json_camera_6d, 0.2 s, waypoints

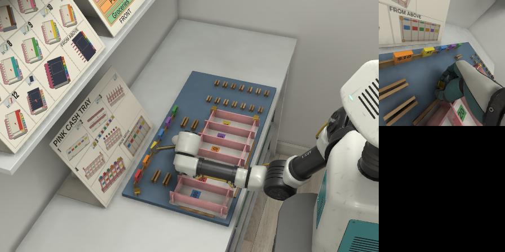R -35 117 1635, 2 69 72, -19 -71 68, 17, tips 15 25 124, 15 69 125, 6 43 74, -10 40 66, -21 39 60. Base. Camera 1261, -2 -71 -70
{"arm": {"position": [-0.035, 0.117, 1.635], "rotation": [-0.982, 0.147, -0.119, -0.189, -0.708, 0.680], "gripper": 0.017, "thumb": [0.015, 0.025, 0.124], "index": [0.015, 0.069, 0.125], "middle": [0.006, 0.043, 0.074], "ring": [-0.010, 0.040, 0.066], "little": [-0.021, 0.039, 0.060]}, "base": [0.000, 0.000, 0.000]}

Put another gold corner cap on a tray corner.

{"arm": {"position": [-0.035, 0.117, 1.635], "rotation": [-0.982, 0.147, -0.120, -0.189, -0.708, 0.680], "gripper": 0.010, "thumb": [0.015, 0.029, 0.124], "index": [0.015, 0.065, 0.125], "middle": [0.006, 0.043, 0.074], "ring": [-0.010, 0.040, 0.065], "little": [-0.021, 0.039, 0.060]}, "base": [0.000, 0.000, 0.000]}
